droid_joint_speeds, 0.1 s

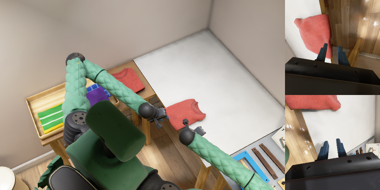R joints 60 45 -86 140 26 -97 16, 568 -100 109, 60 -2 -80, 76 -29 58, 24. L joints 67 55 -99 139 -153 71 144, 552 138 53, 51 -19 -84, -61 60 -51, 31. Torso joints 704. Base. Camera -186 -424 1620, 41 41 -82, 67 -74 -4

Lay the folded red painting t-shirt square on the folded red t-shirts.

[0.00, 0.00, 0.00, 0.00, 0.00, 0.00, 0.00, 0.78, 0.14, 0.06, -0.12, 0.05, 0.01, -0.04, -0.63, 0.72, 0.000, 0.000, 0.000, 0.00]
